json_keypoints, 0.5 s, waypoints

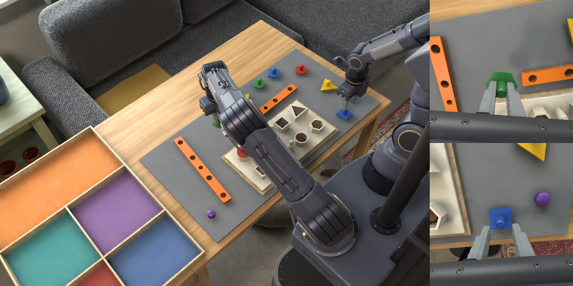R 330 -271 76, 0 0 -100, 0 -100 0, 34. L 578 121 104, 0 0 -100, -25 -97 0, 15. Base. Camera -159 672 1233, 48 -34 -81, -65 -75 -7
{"right": {"points": [329.2, -271.1, 196.2, 329.7, -243.6, 76.3, 329.6, -297.9, 76.2]}, "left": {"points": [578.1, 120.6, 224.5, 573.7, 104.1, 104.4, 582.3, 137.9, 104.5]}, "base": [0.0, 0.0, 0.000]}

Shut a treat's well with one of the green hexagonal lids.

{"right": {"points": [328.9, -271.0, 196.4, 329.5, -243.6, 76.5, 329.3, -297.8, 76.3]}, "left": {"points": [463.1, 55.4, 232.3, 462.6, 40.9, 112.3, 462.8, 70.0, 112.4]}, "base": [0.1, 0.0, 0.000]}
